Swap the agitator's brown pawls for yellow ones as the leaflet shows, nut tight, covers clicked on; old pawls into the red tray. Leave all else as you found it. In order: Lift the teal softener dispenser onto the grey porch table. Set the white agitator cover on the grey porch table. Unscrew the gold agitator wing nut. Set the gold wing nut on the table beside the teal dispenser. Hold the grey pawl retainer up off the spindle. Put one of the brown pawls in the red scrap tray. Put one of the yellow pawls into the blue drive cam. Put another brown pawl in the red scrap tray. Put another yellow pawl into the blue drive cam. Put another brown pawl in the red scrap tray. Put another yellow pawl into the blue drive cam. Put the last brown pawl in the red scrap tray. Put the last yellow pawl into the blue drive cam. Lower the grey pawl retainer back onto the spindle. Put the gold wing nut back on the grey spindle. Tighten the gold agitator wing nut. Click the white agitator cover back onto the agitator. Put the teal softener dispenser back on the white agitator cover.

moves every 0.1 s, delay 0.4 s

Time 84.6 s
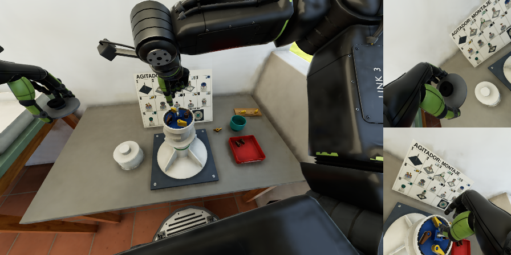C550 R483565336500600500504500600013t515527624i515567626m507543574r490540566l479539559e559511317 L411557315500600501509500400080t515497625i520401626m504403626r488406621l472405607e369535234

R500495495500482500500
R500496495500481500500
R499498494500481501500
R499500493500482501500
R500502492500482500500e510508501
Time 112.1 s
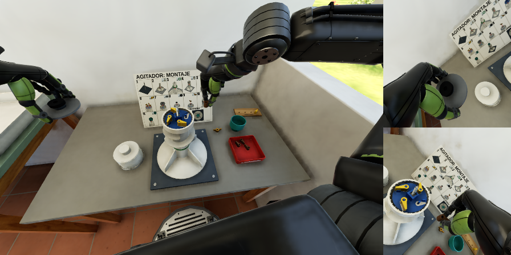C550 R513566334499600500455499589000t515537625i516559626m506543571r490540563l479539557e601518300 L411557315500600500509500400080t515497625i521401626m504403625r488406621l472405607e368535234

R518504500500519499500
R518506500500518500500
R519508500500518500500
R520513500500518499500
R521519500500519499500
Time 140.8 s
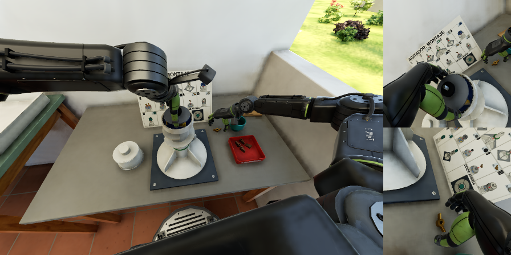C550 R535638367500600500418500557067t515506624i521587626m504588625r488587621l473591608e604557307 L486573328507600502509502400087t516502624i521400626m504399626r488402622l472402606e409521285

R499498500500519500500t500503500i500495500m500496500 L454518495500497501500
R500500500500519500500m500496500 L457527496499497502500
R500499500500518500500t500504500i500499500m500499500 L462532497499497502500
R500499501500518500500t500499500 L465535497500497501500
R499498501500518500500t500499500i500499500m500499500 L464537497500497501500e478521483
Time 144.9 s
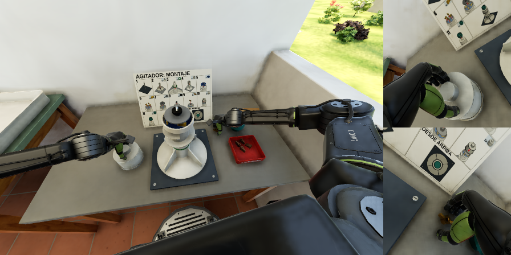C550 R536646368500600500483500599046t515516624i521577625m504578625r488578621l473580609e601564310 L424627324499600501526501403059t515492625i521419625m504417625r488415622l472413609e372554254

hold
R500498499
R500497499
hold
R499498499
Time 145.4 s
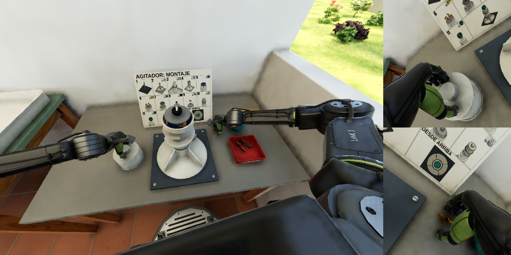C550 R536646368500600500483500599046t515516624i521577625m504578625r488578621l473580609e601564310 L424627324499600501526501403060t515491624i521416625m504416625r488415622l472413609e372554255

hold
hold
hold
Rt500505500i500495500m500495500r500495500l500494500
hold
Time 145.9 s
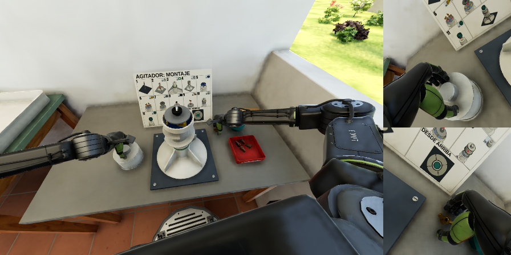C550 R535645368500600500483500599046t515516624i521577625m504578625r488578621l473580609e601563310 L424627324499600501526501403060t515491624i521416625m504416625r488415622l472413609e372554255

Rt500505500i500495500m500495500r500495500l500494500
Rt500504500i500495500m500495500r500495500l500494500
Rt500504500i500495500m500495500r500495500l500495500
Rt500504500i500495500m500495500r500495500l500495500
Rt500504500i500495500m500495500r500495500l500495500
Rt500505500i500495500m500495500r500495500l500495500
Rt500505500i500495500m500495500r500495500l500495500
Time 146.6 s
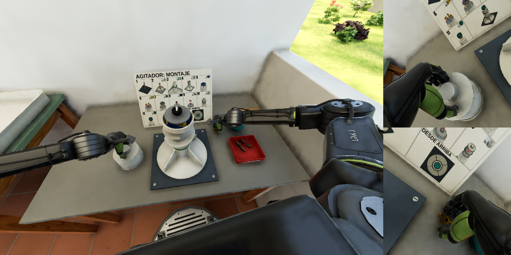C550 R535645368500600500483500599035t515521624i521571625m504572625r488572621l472573609e601563310 L424627324499600501526501403060t515491624i521416625m504416625r488415622l472413609e372554255

Rt500505500i500495500m500495500r500495500l500495500
Rt500505500i500495500m500495500r500495500l500495500
Rt500505500i500495500m500494500r500495500l500495500
Rt500505500i500495500m500499500r500495500l500495500
Rt500502499i500498499m500498499r500494500l500495500
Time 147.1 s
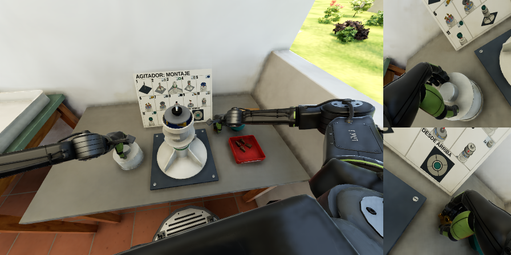C550 R535645368500600500483500599020t515528625i521563625m504564625r488564621l472565609e601563310 L424627324499600501526501403060t515491624i521416625m504416625r488415622l472413609e372554255

Rt500507498i500497499m500497499r500495500
Rt501512496i500495498m500495498
Rm500496498
Rm500495498r500498500l500499500
hold
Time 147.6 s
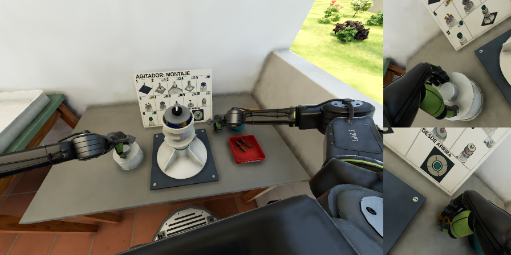C550 R535645368500600500483500599013t515531625i521558626m504560626r488556622l472557609e601563310 L424627324499600501526501403060t515491624i521416625m504416625r488415622l472413609e372554255

Rt499510498
Rr500498499
hold
hold
R501489500
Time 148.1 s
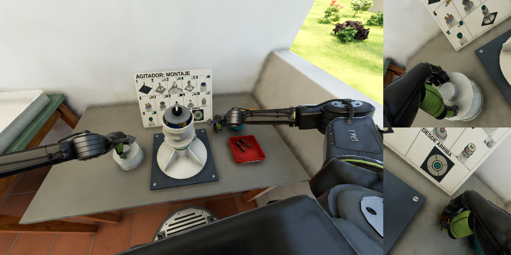C550 R535645368500600500483500599010t516534624i522557625m503560626r488553622l472554609e601563310 L424627324499600501526501403060t515491624i521416625m504416625r488415622l472413609e372554255

R500479499500499500500e503488499
R497472497500498500500
R494468495500496500500
R490462492500492500500
R486456489500488500500
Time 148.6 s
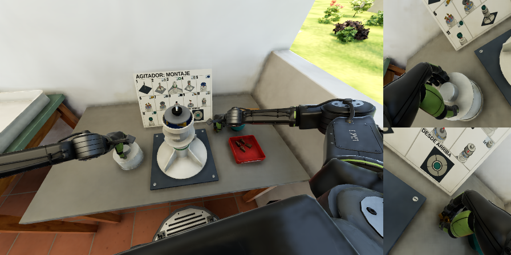C550 R536643368500600500483500599010t516533625i522557625m503560626r487552622l472554609e601563310 L424627324499600501526501403060t515491624i521416625m504416625r488415622l472413609e372554255

R483452487500487500500
R482451486500487500500t498511496i499494498m501494497e501479498
R482451486500486500500t498513495m501493497e501478498
R483450486500486500500t498514495i499493498e500479498
R483452485499486500500e497482500
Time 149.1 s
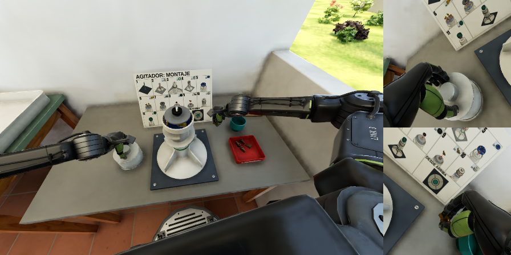C550 R531625365500600500471500596010t516534625i522557625m503560626r487552622l472554609e604555308 L424627324499600501526501403060t515491624i521416625m504416625r488415622l472413609e372554255

R482453486499486500500
R482455485500486500500
R481455483500486500500
R479456481499486500500t498512496i500495498
R476458479500485500500t498510497i500496498m501494498
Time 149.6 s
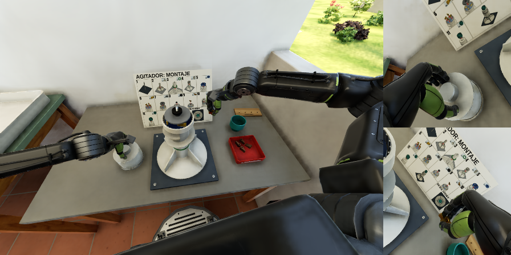C550 R521598358500600500447499585009t516534624i521556625m504560626r487552622l472554609e605544307 L424627324499600501526501403060t515491624i521416625m504416625r488415622l472413609e372554255

R473463476500485500500t498512496i499495498e483481508
R469468473499484500500t498510497i499497499e481481509
R466474470500484500500e478483510
R465479469500484500500e476486511
R467484470500485500500e475488511
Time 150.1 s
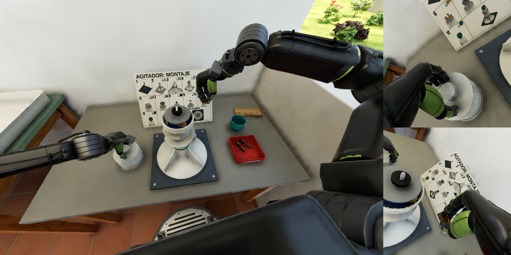C550 R510574348500600500426500567010t516533624i521556625m504560626r487553622l472554609e600535309 L424627324499600501526501403060t515491624i521416625m504416625r488415622l472413609e372554255

R470489475500488501500e477491510
R481499484499492501500t498511496i500495498
R492508493
R498508498500499500500t498512496m500493497
hold
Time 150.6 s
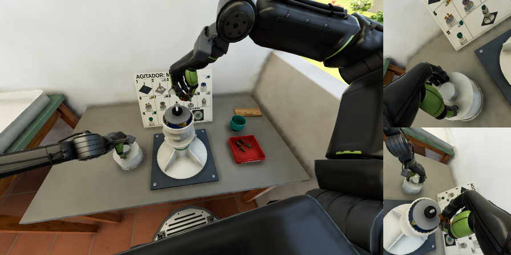C550 R492561332501600500409500542010t515533624i521557625m504560626r487553622l472554609e588526314 L424627324499600501526501403060t515491624i521416625m504416625r488415622l472413609e373554255

Rt498510497i499497499m500494497
hold
R501499499
R502499498i500497499
R502499497
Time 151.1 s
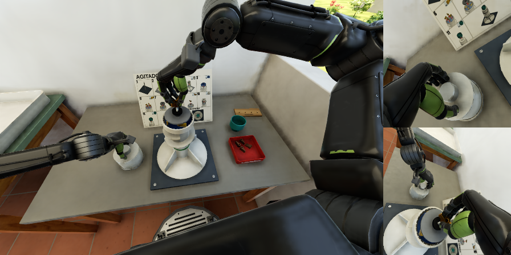C550 R486563328500600500406500535010t515533624i521556625m504560626r487553622l472554609e584526317 L425627324499600501526501403060t515491624i521416625m504416625r488415622l472413609e373554255

R502501498
R501503499
R501505499
R501505499
R501504499
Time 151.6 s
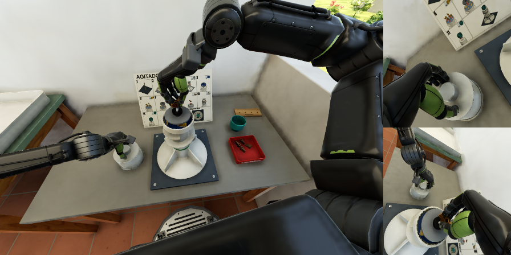C550 R486563328500600500406500535010t515533624i521556625m504560626r487553622l472554609e584526317 L425627324499600501526501403060t515491624i521416625m504416625r488415622l472413609e373554255

R501504499
hold
R501500499
hold
Rt498511497i500496499r501498499
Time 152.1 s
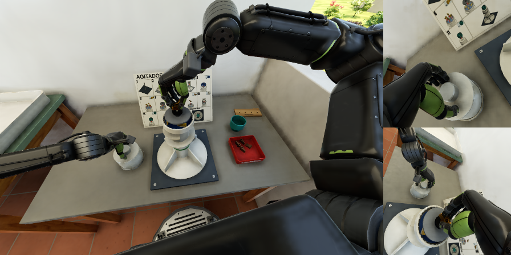C550 R486566328500600500406500535010t515533624i521556625m504560626r487553622l472554609e585528317 L425627324499600501526501403060t515491624i521416625m504416625r488415622l472413609e373554255

R501500499t499508498i500497499m501495498
Rt499503499i500499499m500498499r500499500
Rt500499500i500501500m500501500r499501500l500501500
R501499498t500497500i500504500m500503500r499504500l500504500
Rt500495500i500505500m500505500r500504500l500506500
R501499499t500483500i500519500m500512499r500524500l500520500
Rt500481500i500521500m500518499r500528500l499523501
Ri500518501l500517501
Ri500509500m501510500r501510499l501510499
